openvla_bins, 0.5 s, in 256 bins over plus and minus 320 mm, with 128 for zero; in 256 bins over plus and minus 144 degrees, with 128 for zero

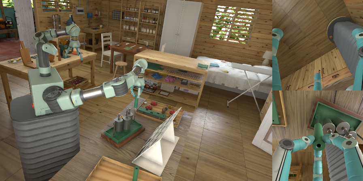R 7 37 1352, -10 90 43, -76 21 -62, 19, tips 0 -15 146, 17 10 146, -15 9 146. L -549 -306 1650, -11 90 43, 84 31 -44, 142, tips 0 82 147, 71 -41 147, -71 -41 147. Base. Camera 910, 10 -90 -43

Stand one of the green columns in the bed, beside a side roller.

128 133 130 128 128 129 8 128 128 128 128 128 128 128 128 128 128 128 128 128 128 128 255 128 128 128 128 128 128 128 128 128 128 128 128
